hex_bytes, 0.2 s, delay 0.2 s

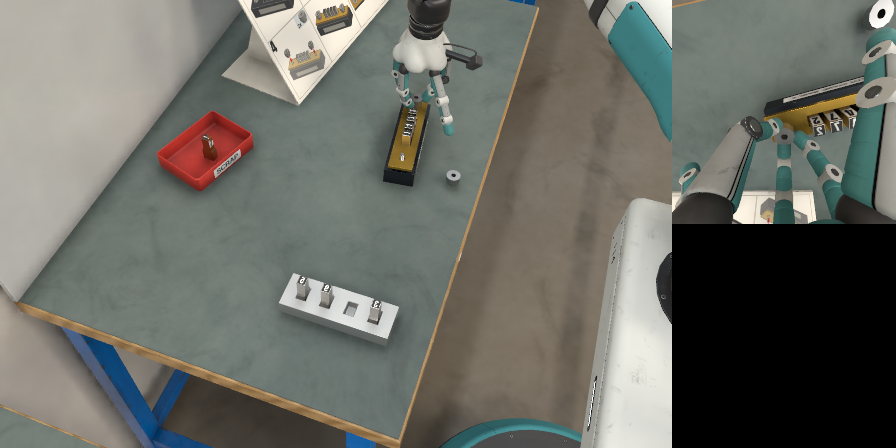R 152 862 964, 0 100 0, -99 0 -11, 20, tips 0 -16 149, 112 -36 130, 12 15 151, -11 15 151, -113 -37 129. Base. Camera 1783, 0 80 61, 100 0 0

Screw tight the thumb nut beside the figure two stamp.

800800800800800800F81800800800800800800800800800800800800800800800800800800
